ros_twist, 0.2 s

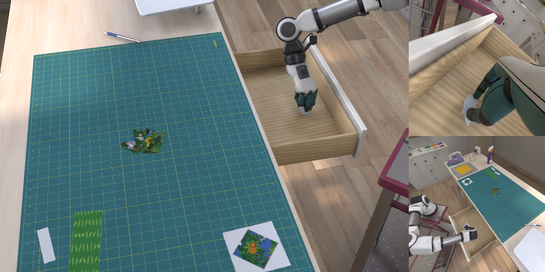R 164 -562 803, 2 1 -100, 59 81 2, 10, tips 15 29 124, 16 64 125, 6 44 75, -10 40 67. Camera 1279 -161 1832, -58 -40 -71, -56 83 -2

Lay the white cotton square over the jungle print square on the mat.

twist: {linear: {x: -0.002, y: -0.003, z: -0.006}, angular: {x: 0.00, y: 0.00, z: 0.00}}
gripper: {position: 0.010}
thumb: {thumb_x: 0.000, thumb_y: 0.000, thumb_z: 0.000}
index: {index_x: 0.000, index_y: 0.000, index_z: 0.000}
middle: {middle_x: 0.000, middle_y: 0.000, middle_z: 0.000}
ring: {ring_x: 0.000, ring_y: 0.000, ring_z: 0.000}
